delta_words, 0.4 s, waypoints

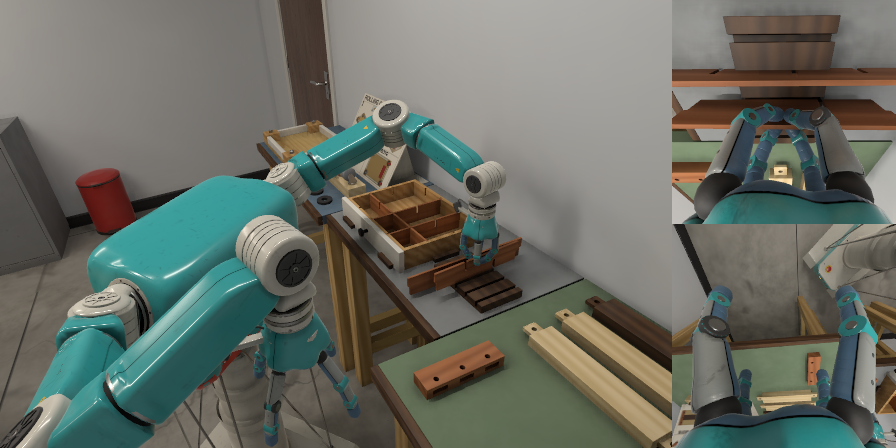R -86 461 373, 0 100 0, 47 0 88, 126, tips 0 -73 123, 72 0 123, 0 72 123, -72 0 123. L 289 634 862, 0 100 0, 38 0 93, 5, tips 0 9 121, 10 0 122, 0 -9 123, -9 0 122. Base. Camera 710, -5 50 86, 100 10 0

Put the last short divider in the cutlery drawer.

R right 0 tipaway 0 L left 3 up 59 away 8 cw 4 close 5t500473477i461500458m500539458r540500458 B500500500
